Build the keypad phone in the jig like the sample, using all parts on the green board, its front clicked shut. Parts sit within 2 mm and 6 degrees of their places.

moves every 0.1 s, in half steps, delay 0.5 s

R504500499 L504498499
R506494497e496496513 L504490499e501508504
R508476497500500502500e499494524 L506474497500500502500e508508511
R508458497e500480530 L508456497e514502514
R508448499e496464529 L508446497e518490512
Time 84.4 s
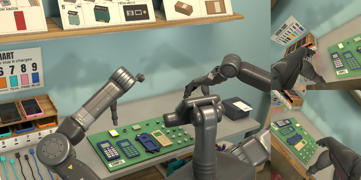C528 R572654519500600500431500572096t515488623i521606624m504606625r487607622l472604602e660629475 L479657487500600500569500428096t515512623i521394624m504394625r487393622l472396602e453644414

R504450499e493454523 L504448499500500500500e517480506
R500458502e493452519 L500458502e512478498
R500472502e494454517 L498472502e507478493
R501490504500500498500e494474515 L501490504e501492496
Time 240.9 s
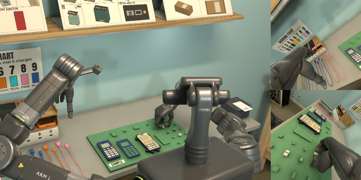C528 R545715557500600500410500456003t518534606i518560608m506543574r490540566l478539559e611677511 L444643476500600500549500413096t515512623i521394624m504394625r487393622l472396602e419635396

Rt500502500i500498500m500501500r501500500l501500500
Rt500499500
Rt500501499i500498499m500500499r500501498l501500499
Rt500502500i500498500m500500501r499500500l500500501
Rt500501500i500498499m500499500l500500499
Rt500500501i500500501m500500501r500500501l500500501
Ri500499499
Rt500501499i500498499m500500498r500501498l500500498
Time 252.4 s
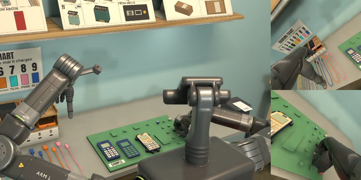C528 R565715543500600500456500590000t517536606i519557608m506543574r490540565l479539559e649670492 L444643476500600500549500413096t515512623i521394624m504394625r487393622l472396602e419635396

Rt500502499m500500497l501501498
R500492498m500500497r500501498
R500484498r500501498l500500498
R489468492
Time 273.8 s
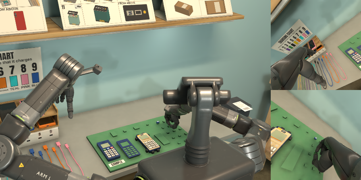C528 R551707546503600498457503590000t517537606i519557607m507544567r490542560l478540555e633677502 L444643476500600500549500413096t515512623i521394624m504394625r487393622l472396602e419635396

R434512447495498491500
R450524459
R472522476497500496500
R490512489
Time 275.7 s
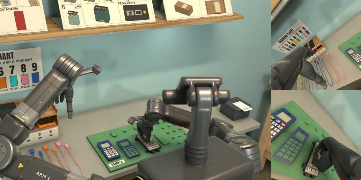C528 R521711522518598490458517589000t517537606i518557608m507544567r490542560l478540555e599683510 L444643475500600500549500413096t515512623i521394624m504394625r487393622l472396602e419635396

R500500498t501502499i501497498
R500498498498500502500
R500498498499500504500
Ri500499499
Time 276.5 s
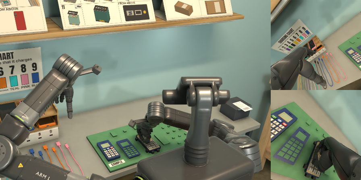C528 R521712522515599494456512589000t518537606i519556607m507544567r490542560l478540555e600685510 L444643475500600500549500413096t515512623i521394624m504394625r487393622l472396602e419635396

Rm500500506r500499505l501499504
Rt500499501
hold
Rr500500501
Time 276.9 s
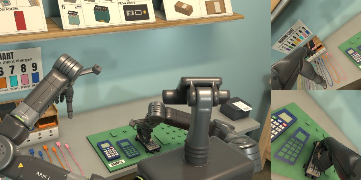C528 R521712522515599494456512589000t518539605i519555607m507544567r490542560l478540555e601685510 L444643475500600500549500413096t515512623i521394624m504394625r487393622l472396602e419635396

Rt500499500i500501500
Rt500497500i499503500
Ri500503500
hold
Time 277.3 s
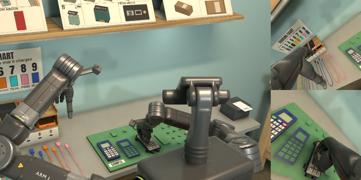C528 R521712522515599494456512589000t517538606i519556608m507544574r490540566l479539559e601685510 L444643475500600500549500413096t515512623i521394624m504394625r487393622l472396602e419635396

R502496500
R500496502
R499496504
R497498505
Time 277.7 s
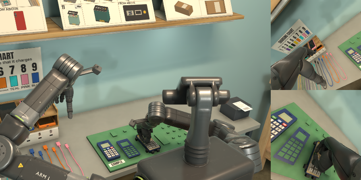C528 R521712522515599494456512589000t517536606i518558608m507544574r490540566l479539559e601685510 L444643475500600500549500413096t515512623i521394624m504394625r487393622l472396602e419635396

hold
R500490500
R502478500
R508472511500500502500
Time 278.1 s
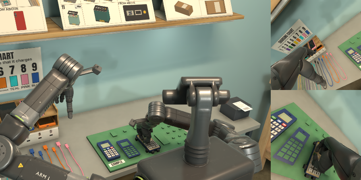C528 R521712522515599494456512589002t517535607i519559608m507544574r490540566l479539559e601685510 L444643475500600500549500413096t515512623i521394624m504394625r487393622l472396602e419635396

R514476528501500504500
R526480553503500506500
R536486572503500508500
R542490585503502508500
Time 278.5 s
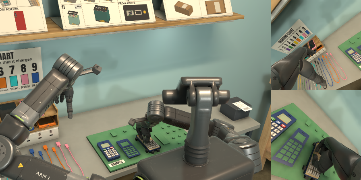C528 R520711523515599494456512589002t517535607i519559608m507544574r490540566l479539559e600684510 L444643476500600500549500413096t515512623i521394624m504394625r487393622l472396602e419635396

R543496587503502508500
R543498587505502509500
R543500587505500509500
R545502587505500509500
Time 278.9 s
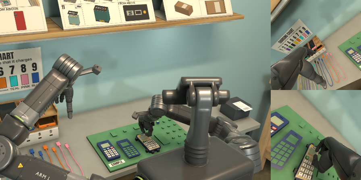C528 R523707531512599495456510589002t517535607i519559608m507544574r490540566l479539559e603682510 L444643475500600500549500413096t515512623i521394624m504394625r487393622l472396602e419635396

R543506587505500507500e527492494
R534520570503502508500e521498495
R525532551503502506500
R514532528
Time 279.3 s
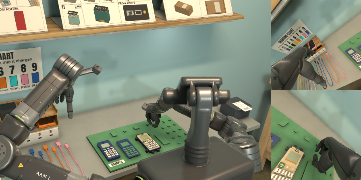C528 R532706549506600497456505590002t517535607i519559608m507544574r490540566l479539559e612680509 L444643476500600500549500413096t515512623i521394624m504394625r487393622l472396602e419635396

R505512509502500502500
R502500500
hold
hold
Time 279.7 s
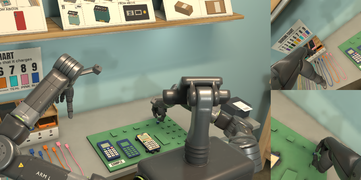C528 R539709565501600499456501590002t517535607i519559608m507544574r490540566l479539559e618679508 L444644476500600500549500413096t515512623i521394624m504394625r487393622l472396602e419635396

hold
hold
hold
R497496496
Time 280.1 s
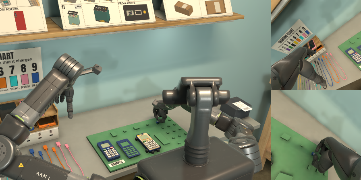C528 R540713568500600500456500590002t517535607i519559608m507544574r490540566l479539559e619681507 L444643476500600500549500413096t515512623i521394624m504394625r487393622l472396602e419635396

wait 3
R498504498
R495510497500498500500
R495514497
R500510498
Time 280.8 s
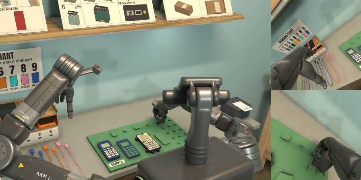C528 R540712567500600500456500590002t517535607i519559608m507544574r490540566l479539559e619681507 L444643476500600500549500413096t515512623i521394624m504394625r487393622l472396602e419635396

hold
hold
hold
Rt500503500i500497500
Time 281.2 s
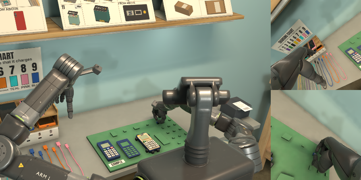C528 R539714567500600500456500590002t517535607i519559608m507544574r490540566l479539559e618681507 L444643476500600500549500413096t515512623i521394624m504394625r487393622l472396602e419635396

Rt501503499i500498499m500500499r500500499
Rt500503500i500498500m499500500
Rt500501499i500499499
Rt500501499i500498499m500500497r500500497l500500498
R500498498
R500496498r500500497l500500497
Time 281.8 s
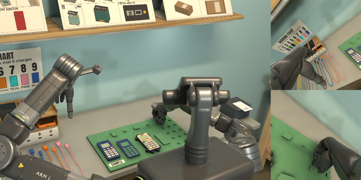C528 R539715567500600500456500590001t517535607i519559608m507544574r490540566l479539559e618682507 L444643476500600500549500413096t515512623i521394624m504394625r487393622l472396602e419635396

R500488498t500502499m500500497r500500497
R499478494m500500497l500501498
R493462477500500498500m500500497r500501498l500501498
R486450456497500494500
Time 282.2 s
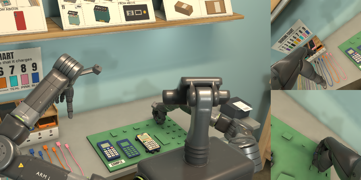C528 R539715567500600500456500590000t517537606i518557607m506544574r490540565l479539559e618682507 L444643476500600500549500413096t515512623i521394624m504394625r487393622l472396602e419635396

R473458427495500491500r500501499
R466476404494500489500
R462492392494500487500
R462498392492500487500
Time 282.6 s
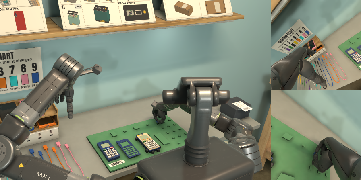C528 R539713567500600500456500590000t517537606i519557607m506544569r490540561l479539556e618681507 L444643476500600500549500413096t515512623i521394624m504394625r487393622l472396602e419635396

R462502390490500485500e451502509
R465506396492500487500e449502507
R472518417494500489500
R479528440495500493500
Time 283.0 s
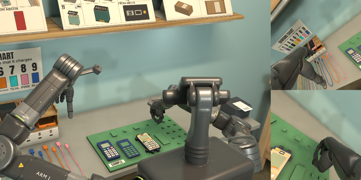C528 R535706554505600497456505590000t517537606i519557607m507544568r490541560l478540555e615680509 L444643476500600500549500413096t515512623i521394624m504394625r487393622l472396602e419635396

R492522469
R498508488498500498500
hold
hold
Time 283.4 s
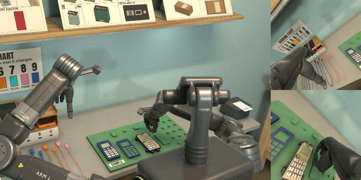C528 R528706532514599493457513589000t517537606i519557607m507544568r490541560l478540555e607680510 L444643476500600500549500413096t515512623i521394624m504394625r487393622l472396602e419634396

hold
hold
hold
R502498500
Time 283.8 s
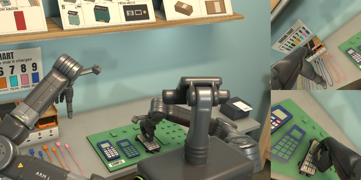C528 R525711524517598490458516589000t517537606i519557607m507544568r490541560l478540555e603683510 L444644476500600500549500413096t515512623i521394624m504394625r487393622l472396602e419635396

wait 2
R504502499497502507500
R504506497495502511500
R504506497
R502504498499500504500
R500502498
hold
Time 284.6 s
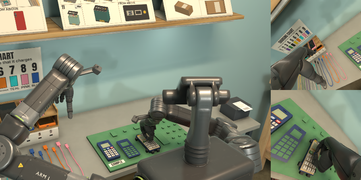C528 R525711525517598490457517589000t517537606i519557607m507544568r490541560l478540555e603683510 L444643475500600500549500413096t515512623i521394624m504394625r487393622l472396602e419635396

R498498498500500502500
R500498498498500502500
hold
Rt501502499
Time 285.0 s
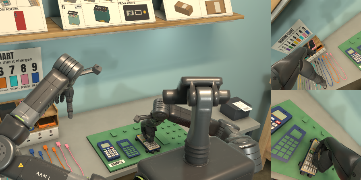C528 R525712524512598487458517589000t517537606i519557607m507544568r490541560l478540555e605684509 L444643475500600500549500413096t515512623i521394624m504394625r487393622l472396602e419635396

hold
hold
Rt500501500i500499500
R502496500t499500500i500499500
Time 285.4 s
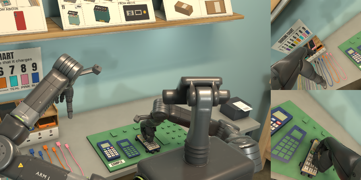C528 R525712524511598487457517589000t517537606i519557607m507544568r490541560l478540555e605685509 L444643475500600500549500413096t515512623i521394624m504394625r487393622l472396602e419635396

R500496502t500499500i500501500
R499496504t500499500
R497498505t500499500
Ri500501500m500500503r500499503l501499502
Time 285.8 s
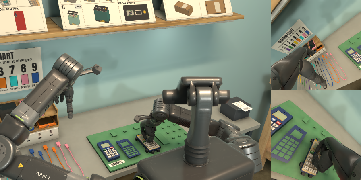C528 R525712524511598487457517589000t518537606i519557607m507544568r490541560l478540555e606685509 L444643475500600500549500413096t515512623i521394624m504394625r487393622l472396602e419635396

R500492500t500499500m500500505r500499504l501499504
R502482498r500499504
R512474500502500502500m500500503r500500503
R533474505503500504500m500500502l500500501
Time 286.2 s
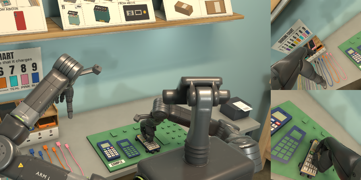C528 R525712525511598487457517589000t518536606i519558607m507544568r490541560l478540555e605685509 L444643475500600500549500413096t515512623i521394624m504394625r487393622l472396602e419635396

R562478513505500503500l500500501
R592484519505500505500r500500501
R608490521507500507500
R613494524507500507500
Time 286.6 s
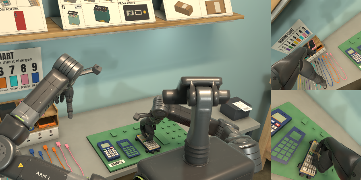C528 R524710525511598487457517589001t518535606i519559608m507544572r490540564l479539558e605684509 L444643476500600500549500413096t515512623i521394624m504394625r487393622l472396602e419635396

R612496522507500505500e626460448
R612498522507500505500
R612500522509500507500
R610506523509500507500
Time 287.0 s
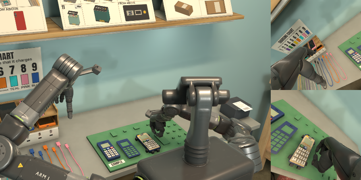C528 R538706528508599490457512589001t518535606i519559608m507543574r490540566l479539559e616682508 L444644475500600500549500413096t515512623i521394624m504394625r487393622l472396602e419635396

R596518519507500505500
R573532514505500503500
R544532508
R517518504
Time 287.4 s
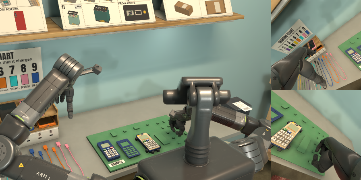C528 R560706533504600495456506590001t518535606i519559608m507543574r490540566l479539559e642675497 L444643476500600500549500413096t515512623i521394624m504394625r487393622l472396602e419635396

hold
hold
R500496498
hold
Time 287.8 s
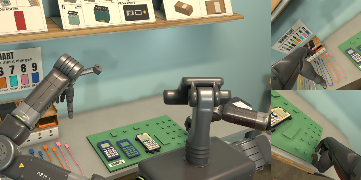C528 R578711537501600500456500590001t518535606i519559608m507543574r490540566l479539559e659661483 L444643475500600500549500413096t515512623i521394624m504394625r487393622l472396602e419635396

hold
hold
hold
hold
R498498498
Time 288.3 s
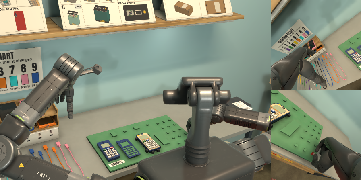C528 R579713538500600500456500590001t518535606i519559608m507543574r490540566l479539559e661659481 L444643476500600500549500413096t515512623i521394624m504394625r487393622l472396602e419635396

hold
R498498498
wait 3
R495504497
R493510497
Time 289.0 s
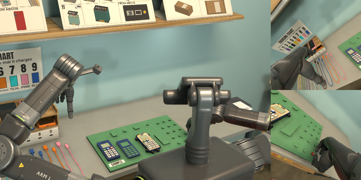C528 R579712538500600500456500590001t518535606i519559608m507543574r490540566l479539559e661659481 L444643476500600500549500413096t515512623i521394624m504394625r487393622l472396602e419635396

R493514497
R498510498
hold
hold
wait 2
